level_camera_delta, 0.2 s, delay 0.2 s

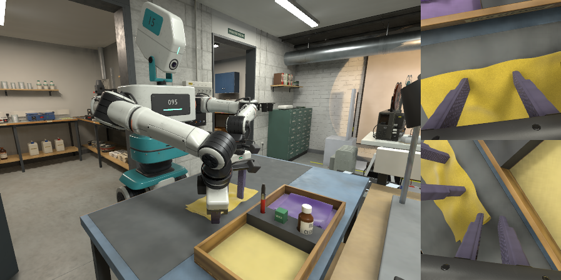R 11 324 523, -1 86 51, 1 51 -86, 26. L 74 346 653, -4 100 -5, -71 -6 -70, 77. Base. Camera 364, 0 20 98, 100 1 0

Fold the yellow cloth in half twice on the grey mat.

R501509504499500500500 L500503500500500501501
